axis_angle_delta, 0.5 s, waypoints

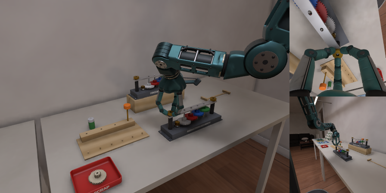R 394 173 904, 0 0 -100, -55 83 0, 18, tips 0 -16 150, 13 8 150, -18 11 151. Base. Camera -151 546 1257, 83 -39 -40, -44 -90 -3

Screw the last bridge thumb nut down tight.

position: 0.2 0.4 0.1; rotation: 0.03 0.00 -1.00 11.0; gripper: 3.6; thumb: 0.0 3.4 -2.5; index: -4.1 -2.2 -4.2; middle: 4.4 -2.7 -4.6
base: 0.0 0.0 0.0
